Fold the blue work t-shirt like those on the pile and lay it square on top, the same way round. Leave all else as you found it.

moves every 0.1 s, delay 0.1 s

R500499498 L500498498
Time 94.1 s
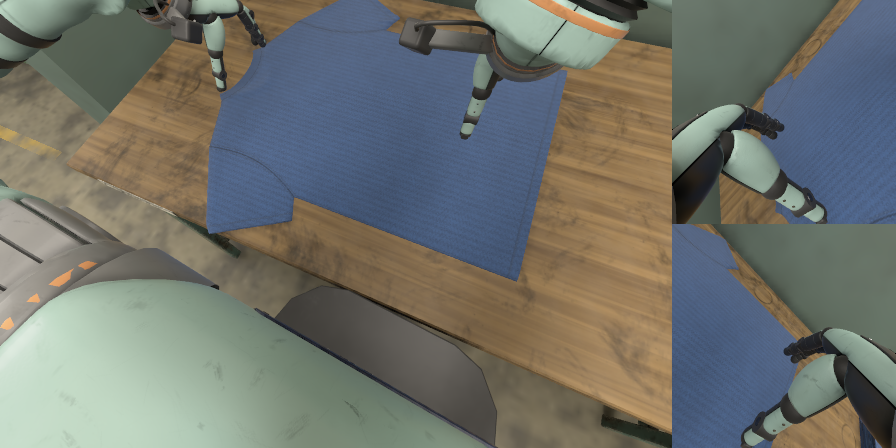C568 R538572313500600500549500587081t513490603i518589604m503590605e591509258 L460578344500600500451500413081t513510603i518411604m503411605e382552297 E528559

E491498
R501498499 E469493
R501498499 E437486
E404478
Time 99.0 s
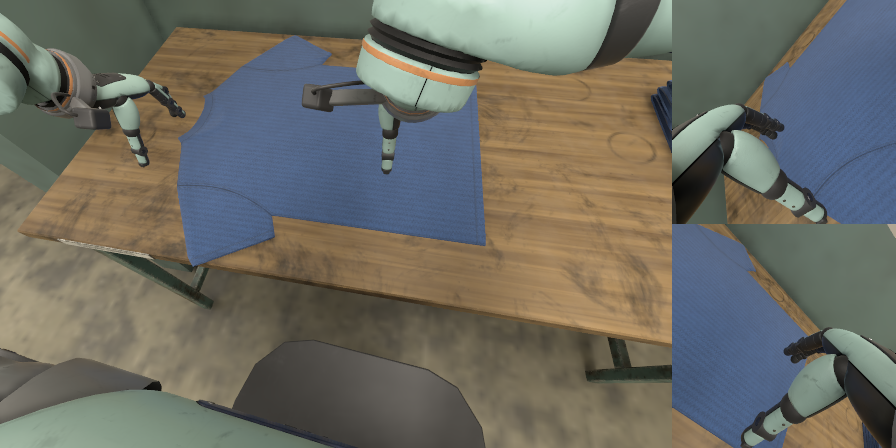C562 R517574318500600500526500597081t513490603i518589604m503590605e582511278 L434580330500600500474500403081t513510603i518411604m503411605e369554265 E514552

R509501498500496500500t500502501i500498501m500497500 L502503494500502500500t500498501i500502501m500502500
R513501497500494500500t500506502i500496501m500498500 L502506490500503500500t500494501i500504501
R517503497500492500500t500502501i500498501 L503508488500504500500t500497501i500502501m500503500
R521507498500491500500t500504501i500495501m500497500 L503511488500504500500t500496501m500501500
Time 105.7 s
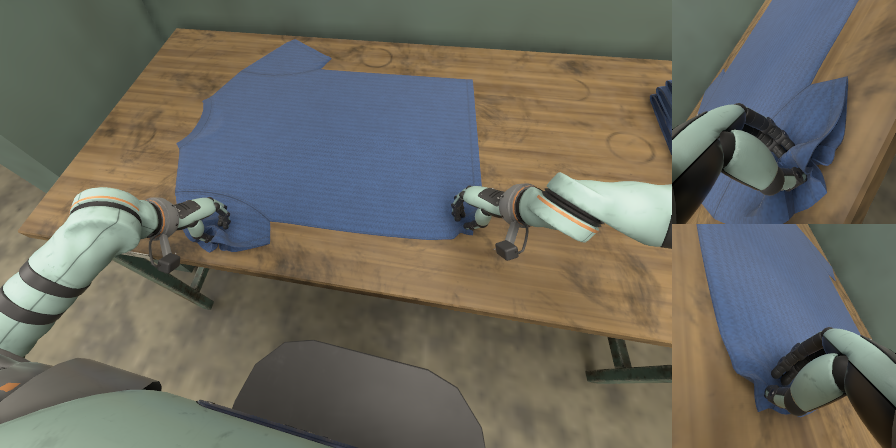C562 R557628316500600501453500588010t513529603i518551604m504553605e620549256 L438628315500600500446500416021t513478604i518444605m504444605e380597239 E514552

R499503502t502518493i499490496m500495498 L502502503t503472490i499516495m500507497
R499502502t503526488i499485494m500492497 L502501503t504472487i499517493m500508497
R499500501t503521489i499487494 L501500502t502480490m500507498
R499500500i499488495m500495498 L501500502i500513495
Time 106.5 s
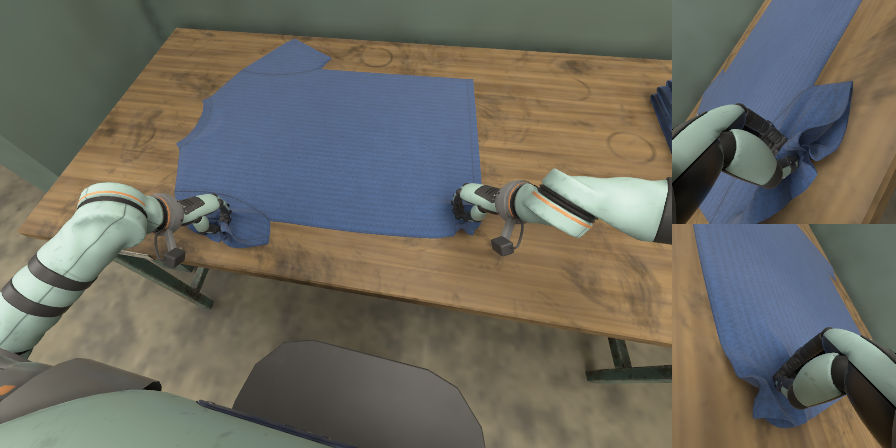C562 R556629317500600500453500588000t511543599i514546603m503546602e619549257 L439629317500600500447500416000t513464601i515451603m503451603e380597242 E514552

Lt504478489
Ri504499501m500499502 Lt504478488i501517493m501507498
Rt502499503i501497501m500496501 Lt504477488
Rt501501501 Li501518492
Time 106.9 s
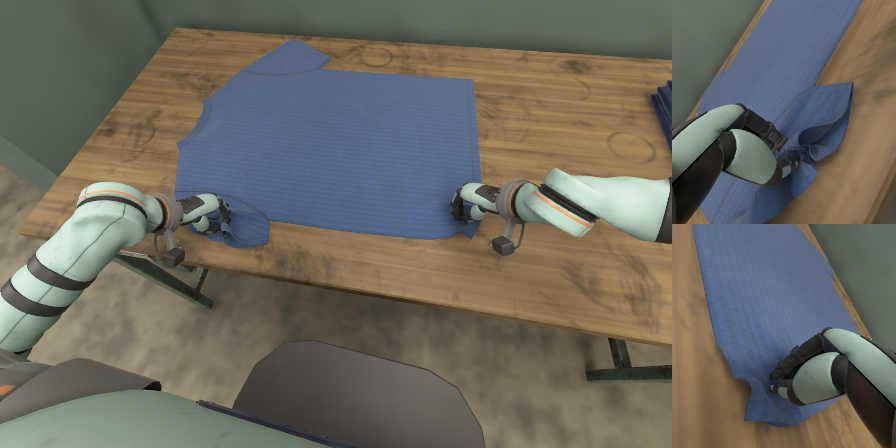C562 R556628317500600501453500588000t512538604i518546605m503545605e619549257 L439628317500600500447500416000t513464602i515451604m504452603e380597242 E514552

Rt501503500i500496500m500495500 Lm500507497
Ri500494499m501494500 Lt504476487
hold
Ri500494498
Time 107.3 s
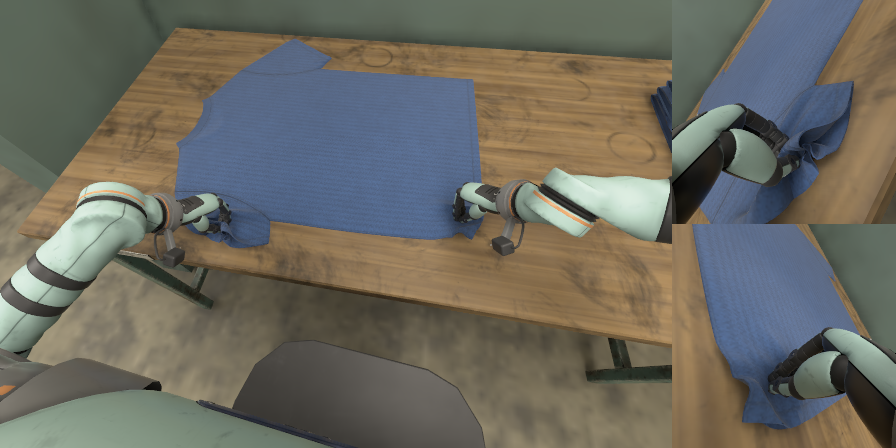C562 R556628317500600501453500588000t512537605i518544606m503541606e619549257 L439628317500600500447500415000t514464602i517451604m504452604e380597242 E514552

Rt502512496i499491497m500496498
Rt503524489i498484492m500493495 Lm500507497
Rt505533482i497478488m501490493
Rt505532482
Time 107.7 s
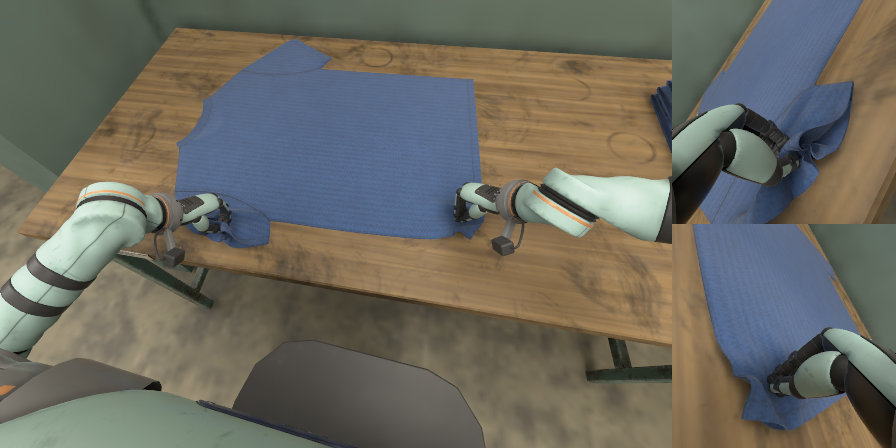C562 R556628317500600500453500588000t511539604i518542605m502538605e619549257 L439628317500600500447500415000t514464602i517451604m503452604e380597242 E514552

Li499519492
hold
Rt505527484 Lm501507497
Lt502475486
Lm501508496
hold
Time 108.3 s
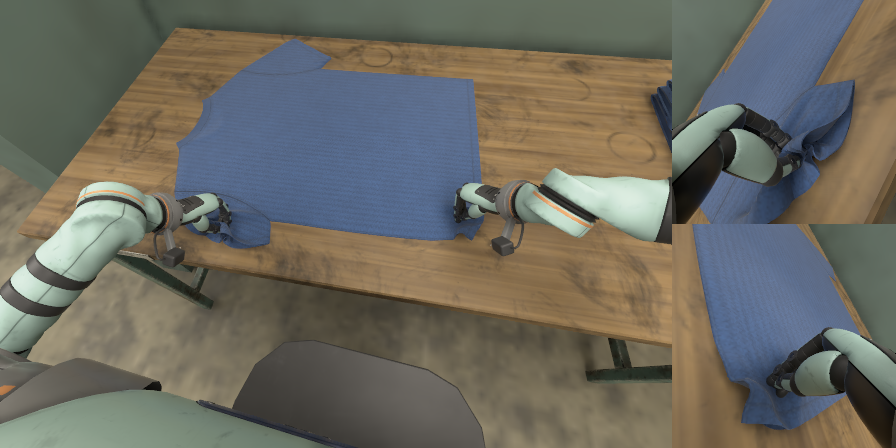C562 R556628317500600500453500588000t512544603i518540605m503538604e619549257 L439628317500600500447500415000t515464603i519452605m505453604e380597242 E514552

hold
hold
Lm499507497
hold
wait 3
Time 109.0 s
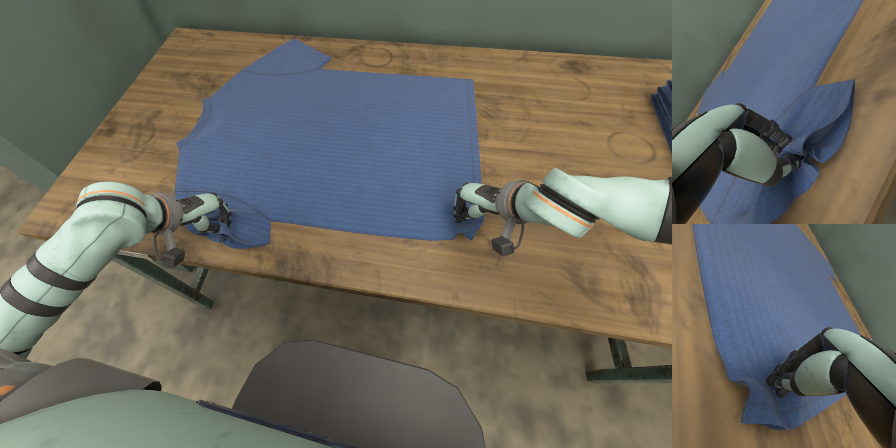C562 R556628317500600500453500588000t512544603i518540605m503538604e619549257 L439628317500600500447500415000t513464603i519453605m503453604e380597242 E514552

hold
Lt503474486
hold
Lm501508496
Li497518491
hold
hold
Li498519491
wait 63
R501495499t505522487i497483491m501493495
R501490499t503511494i498490495m501498498
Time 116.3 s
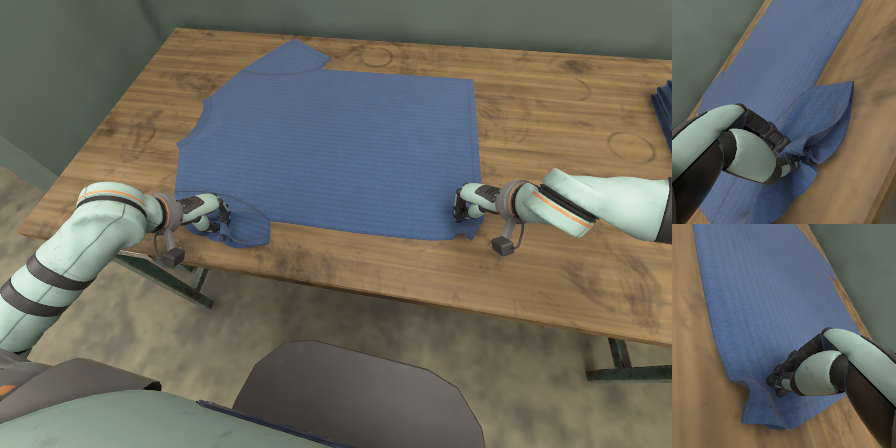C562 R556628317500600500453500588000t512544603i518540605m503538604e619549257 L439628317500600500446500416000t512464603i517452605m503453604e380597242 E514552

R500488499500498500500t501492501i500504500m500507501
R499490499500496500500t500491502i500502500m500505501
R499492499500493500500t501486502i500509501m500509501
R499494498500490500500t501491502i499501500m500505501
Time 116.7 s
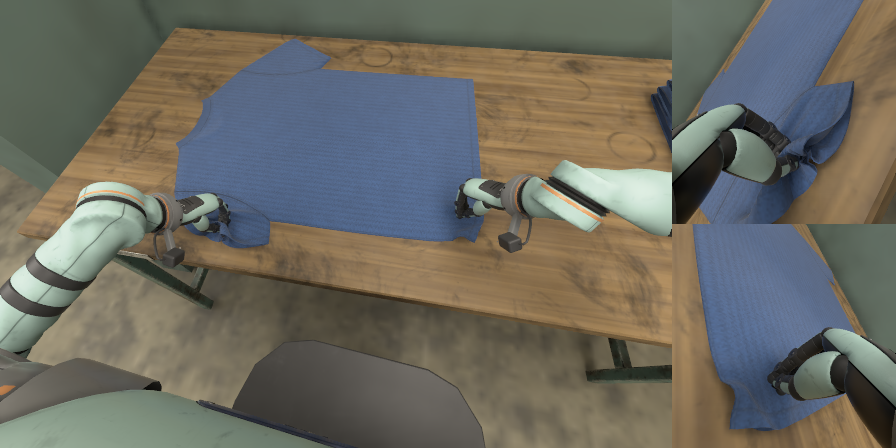C562 R556624317500600500450500587000t512542602i519545605m504541604e620545257 L439628317500600500446500416000t512464603i517452605m503453604e380597242 E514552

R498495497500489500500t500486502i500506500m500509501
R498495496500489500500t500494501i499500500m500504501
R497496494500488500500t500492500i500506499m500508500e494483506
R496497493499488500500t500498500i500501499m500502500e490477509
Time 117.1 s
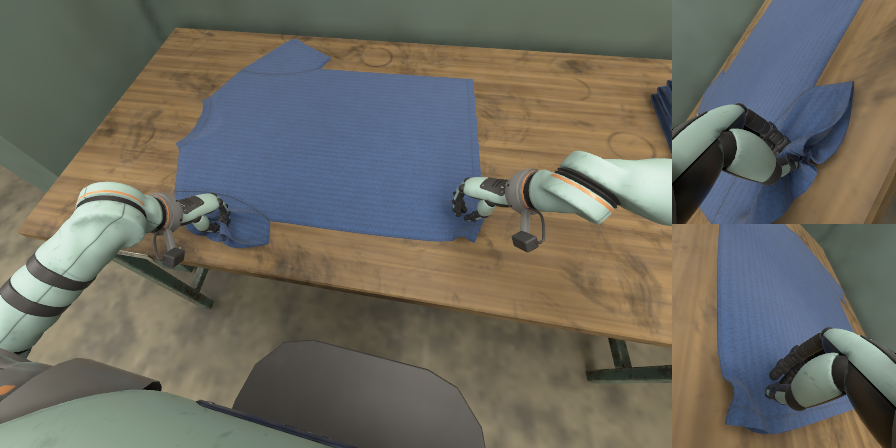C562 R556623316500600501437500578006t513530604i518549606m504548605e619541257 L439628317500600500447500416000t512464603i517452605m503453604e380597242 E514552

R496497492499489500500t500493500i500507500m500507500e487476511
R495497492500490500500t500497500i500502500m500502500e486475511
R495499492499491500500t500492500i500507500m500507500e485480512
R495499493499492500500t500498500i500502500m500502500e483478513
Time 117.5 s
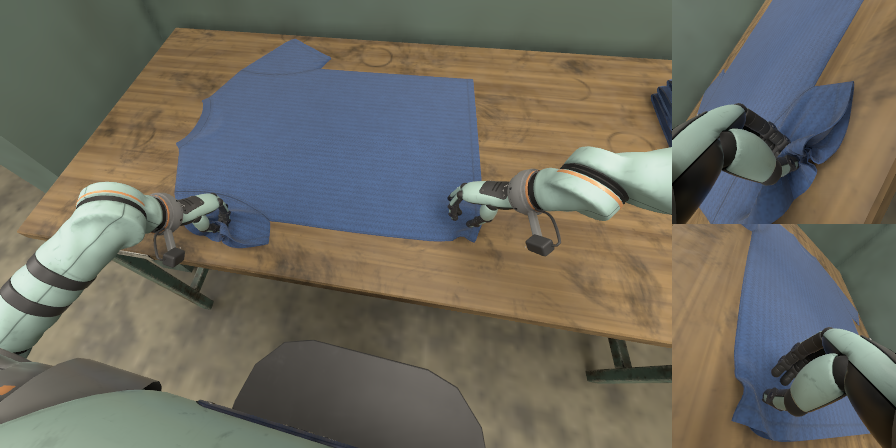C562 R554621312500600500424500565017t513525604i518554605m504554605e613528262 L439628317500600500447500416000t512464603i517452605m503453604e380597242 E514552

R494500493499494500500t500493500i500507500m500507500e471472519 Le501501499
R497499495500496500500t500490500i500511500m500510500e463467521 Le502501501
R500498497t500484500i500516500m500515500e473479513
Rt500482500i500518500m500517500
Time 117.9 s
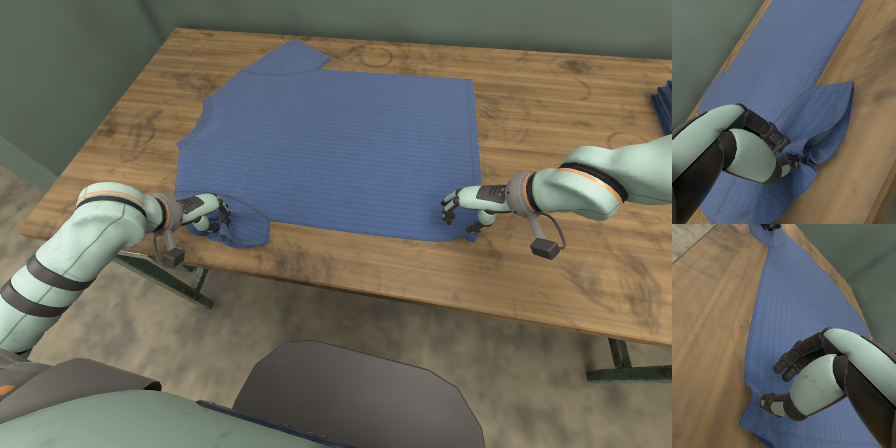C562 R553622311500600500419500558029t513519604i518560605m504561605e603519268 L439628317500600500447500415000t512464603i517452605m503453604e380597241 E514552

Rt500482500i500517500m500517500
Rm500512500
R500499499
hold
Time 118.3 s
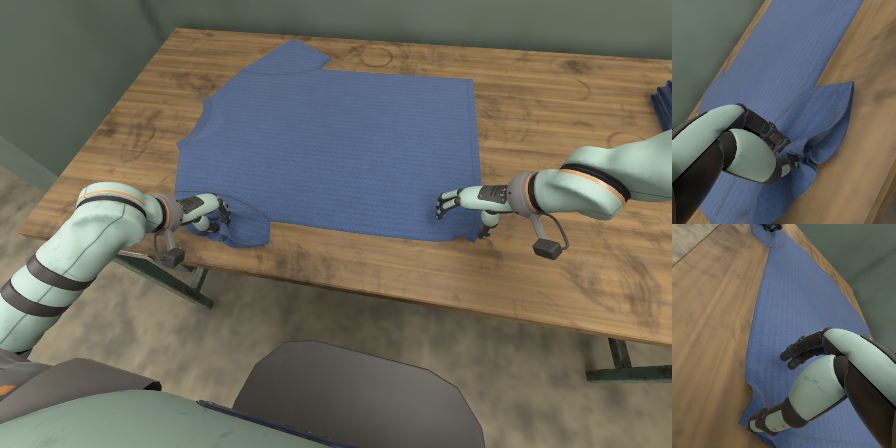C562 R553622310500600500419500558070t513498605i518581605m503580605e601517269 L439628317500600500447500415000t512464603i517452605m503453604e380597241 E514552

hold
hold
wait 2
R499500498
hold
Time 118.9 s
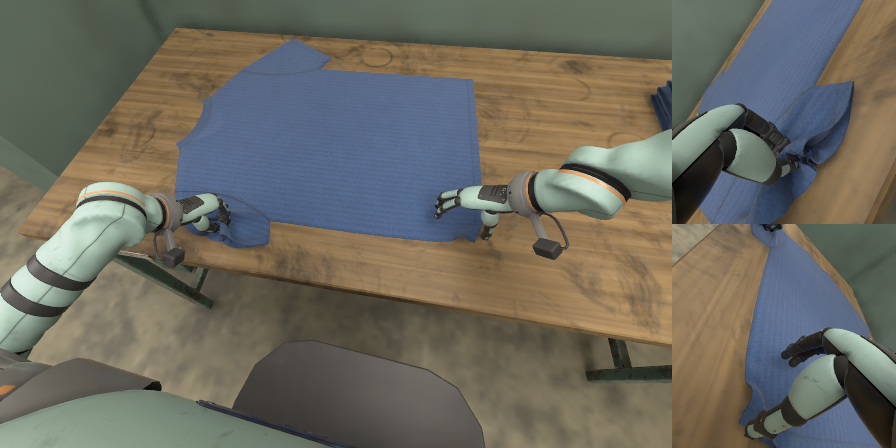C562 R553622310500600500419500558074t513496605i518582605m503582605e601517269 L439628317500600500447500415000t512464603i517452605m503453604e380597241 E514552

hold
R499500501e501504501
R498501504t500506501i500496501m500498500e502507502
R498503505t500502500i500498500
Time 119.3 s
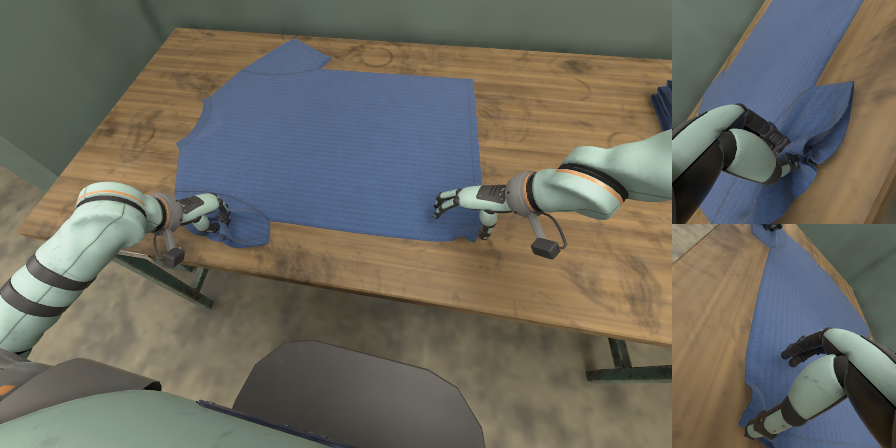C562 R552622311500600500419500558074t513496605i518582605m503582605e601518269 L439628317500600500447500415000t512464603i517452605m503453604e380597241 E514552

R497504505t500504500i500498500m500499500
R497506504t500513501i499492501m500495500e504511503
R499507501t500502500i500498500m500497500e510515498
R501506499t500510500i500493500m500495500
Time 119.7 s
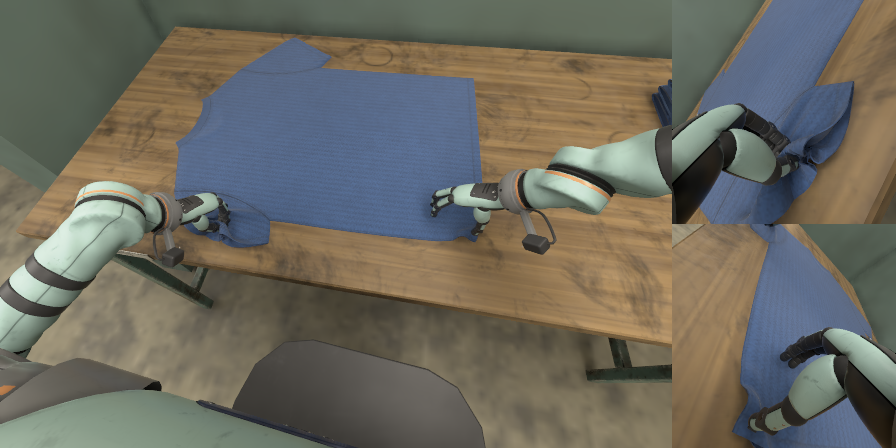C562 R551624313500600499419500558061t513504605i518577606m504579605e601520271 L439627316501600500446500416000t512464603i517452605m503453604e380596241 E514552

R500504499t500495499i500503499m500499500
R500502499t500503500i500499500m500497500
Rt500494499i500503499m500501500
hold
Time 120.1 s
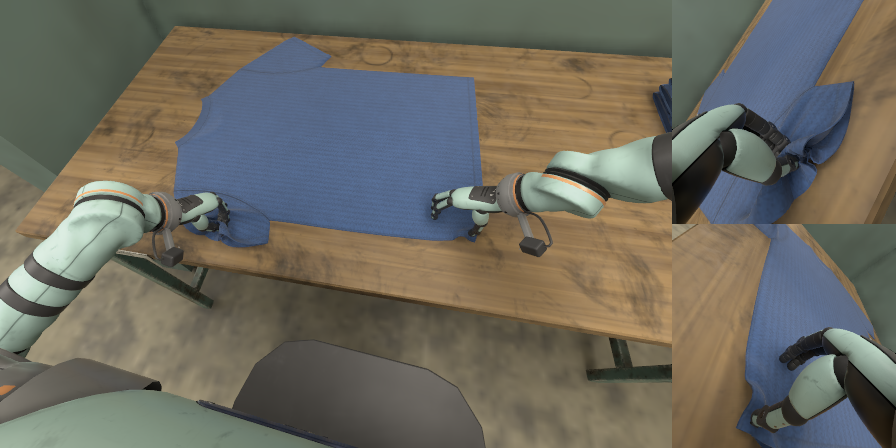C562 R552626313500600500419500558058t513505605i518576606m504576605e603524270 L439627316500600500446500416000t512464603i517452605m503453604e380597241 E514552

hold
Ri500501500
hold
R500500499
R500501499
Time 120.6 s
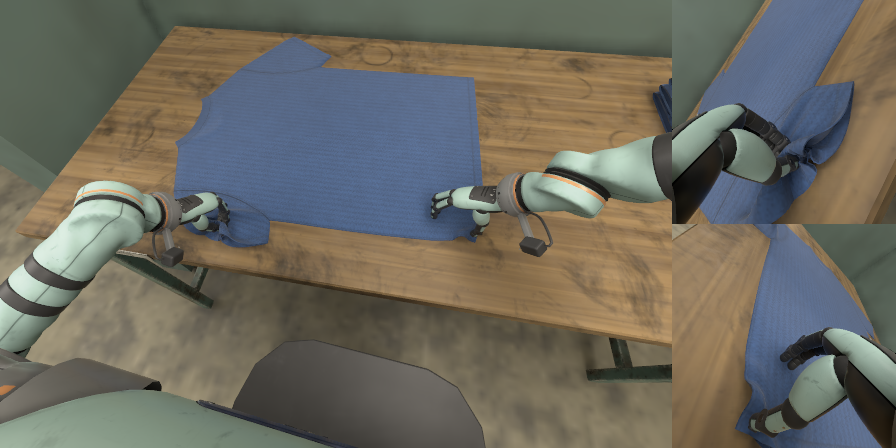C562 R552626313500600500419500558063t513501604i518577605m504577605e603524270 L439627316500600500446500416000t512464603i517452605m503453604e380597241 E514552

R499501499
R499501499
hold
Rt500502500i500498500m500498500
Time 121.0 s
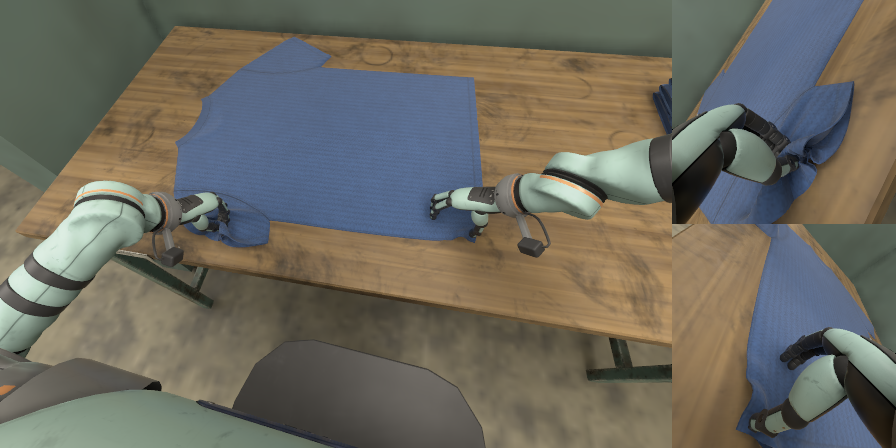C562 R551627313500600500419500558064t513501604i518577605m504577605e604526270 L439627316500600500446500416000t512464603i517452605m503453604e380597241 E514552

R499500499t500507501i500495501
R498501500t501513501i500492501m500496500
R498501500t501519499i500488500m500494500
R498501500
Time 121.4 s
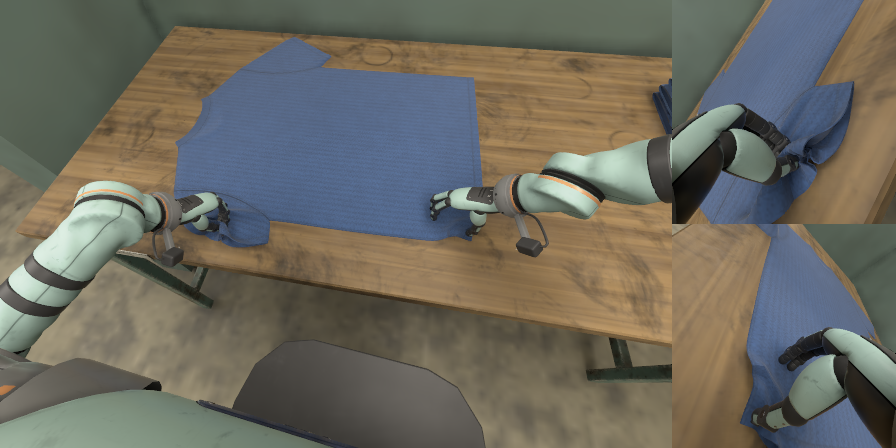C562 R551627314500600500419500558049t513511605i518571606m504573605e604526270 L439628316500600500446500416000t512464603i517452605m503453604e380597241 E514552

R498501500t501514498i500490499m500494500
R498501500t501512497i500489498m500492499
R498501500t500505499i500492499
R498501500t500501500m500495500
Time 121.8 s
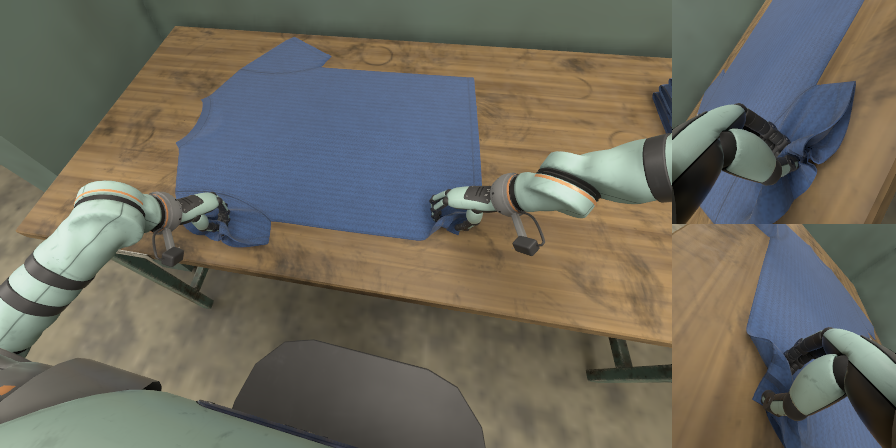C562 R550628314500600500419500558024t514526602i518561605m504564604e604527271 L439627316500600500446500416000t512464603i517452605m503453604e380597241 E514552

R498500500t499496501i500499500
R498501500t499491502i500502501
R498501500m500499501
R498501500t499496502i500500501m500499501
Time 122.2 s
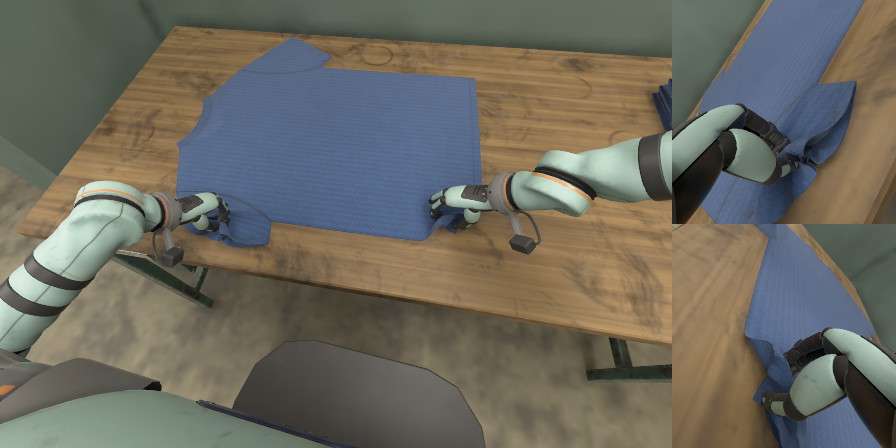C562 R549628315500600500419500558026t513522603i518560605m504562604e604528271 L439627316500600500446500416000t512464603i517452605m503453604e380597241 E514552

R498502500t500501500i500499500m500500501
R498502500t501509498i500495499m500498499
R498502501t501517496i500491498m500496499
R498502501t501516496i500491498m500496499
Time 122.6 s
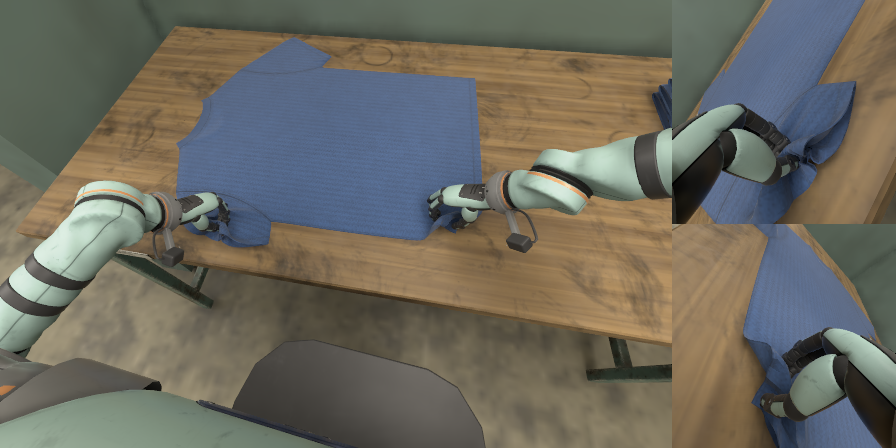C562 R548628315500600500419500558023t513523603i518558605m504560604e603528272 L439628317500600500446500416000t512464603i517452605m503453604e380597242 E514552

R499501500t501511497i500493498
R499501500t501507498i500494499m500497500
R498501500
R498501500m500498500
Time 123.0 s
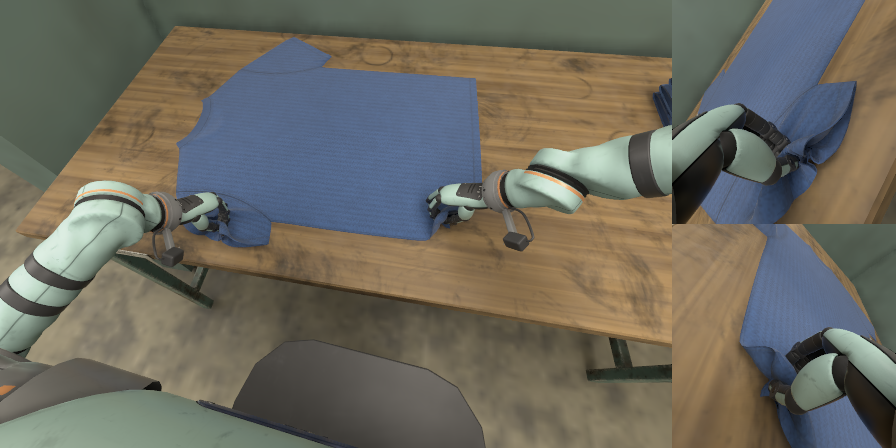C562 R548628316500600500419500558004t514536601i518550603m504555603e602528272 L439627316500600500446500416000t512464603i517452605m503453604e380597241 E514552

R498501500t500505499i499495499m500498500
R498501500m500498500
R498501500
R498501500t501507498i500495499m500498500
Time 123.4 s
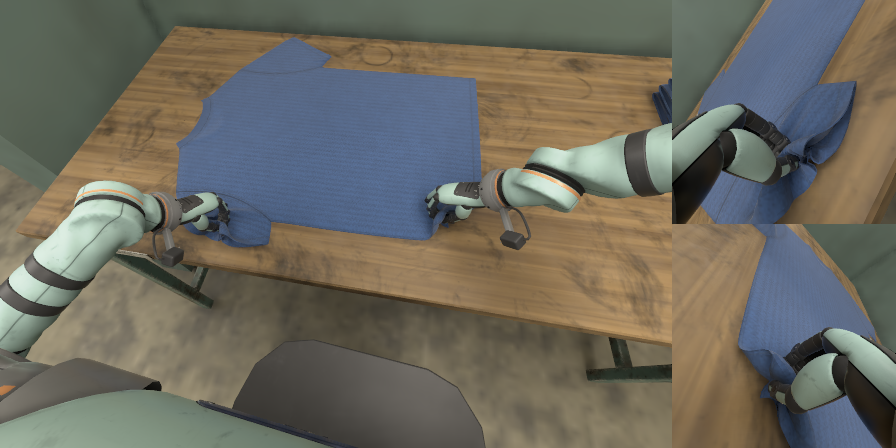C562 R547628317500600500419500558003t513535601i517549603m504552603e602528273 L439627317500600500446500416000t512464603i517452605m503453604e380597242 E514552

R498502500i500494499m500498500
hold
R500501499t501508497i500494498m500498500
Ri500494498m500497500
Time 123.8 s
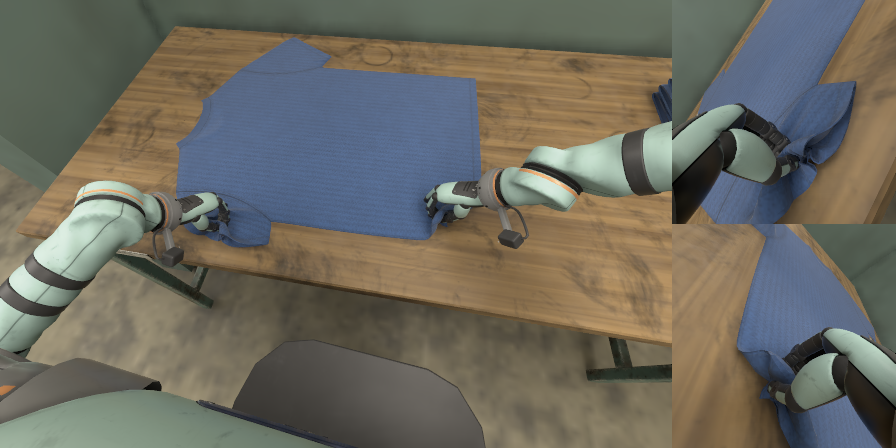C562 R546628317500600500419500558003t513535602i517549604m504552604e602529273 L439628317500600500446500416000t512464603i517452605m503453604e380597242 E514552

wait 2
Rt501509497i499493498m500498499
hold
Rm500498499
hold
R499501499500502499500t501510496m500497499 L500497500
R500499500500504499500 L500494501500499500500
